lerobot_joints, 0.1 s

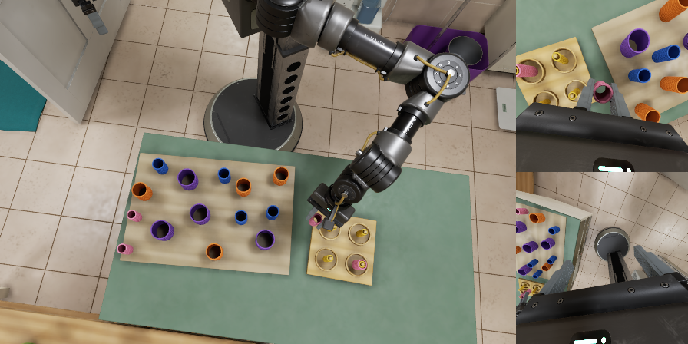R joints 135 -9 -108 86 -67 46 -173, 453 59 428, 0 0 -100, 0 -100 0, 110. L joints 96 135 -106 112 -57 -7 -91, 133 696 141, 36 15 -92, 42 -91 1, 27. Torso joints 874. Camera 363 748 1101, -14 -25 -96, -91 41 3
{"right_j1.pos": 134.6, "right_j2.pos": -9.1, "right_j3.pos": -108.0, "right_j4.pos": 85.8, "right_j5.pos": -66.9, "right_j6.pos": 45.7, "right_j7.pos": -172.6, "right_grip.pos": 100, "left_j1.pos": 95.6, "left_j2.pos": 134.9, "left_j3.pos": -105.9, "left_j4.pos": 112.1, "left_j5.pos": -57.5, "left_j6.pos": -7.4, "left_j7.pos": -91.3, "left_grip.pos": 25, "t1.pos": 874.1}

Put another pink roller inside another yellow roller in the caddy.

{"right_j1.pos": 134.6, "right_j2.pos": -9.1, "right_j3.pos": -108.0, "right_j4.pos": 85.8, "right_j5.pos": -66.9, "right_j6.pos": 45.7, "right_j7.pos": -172.6, "right_grip.pos": 100, "left_j1.pos": 95.1, "left_j2.pos": 138.5, "left_j3.pos": -105.1, "left_j4.pos": 108.5, "left_j5.pos": -57.1, "left_j6.pos": -8.3, "left_j7.pos": -89.1, "left_grip.pos": 16, "t1.pos": 874.0}
